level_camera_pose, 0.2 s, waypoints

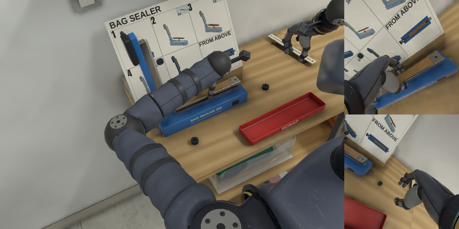R 320 638 787, 0 100 0, -42 0 91, 40, tips 15 20 124, 24 74 125, 7 74 125, -10 40 66, -21 39 60. L 26 717 732, 0 100 0, 42 0 -91, 27, tips 15 -24 124, 23 -66 125, 6 -66 125, -10 -41 57, -21 -40 52. Base. Camera 810, -9 74 66, 99 12 0
R580659447500600500458500591040t500500500i500500500m500500500r500500500l500500500 L507679433500600500542500409027t500500500i500500500m500500500r500500500l500500500 B500500500

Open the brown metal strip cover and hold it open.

R580659447500600500458500591039r500500499 L507678433500600500542500409012t501488497i499506499m500505498r499500499
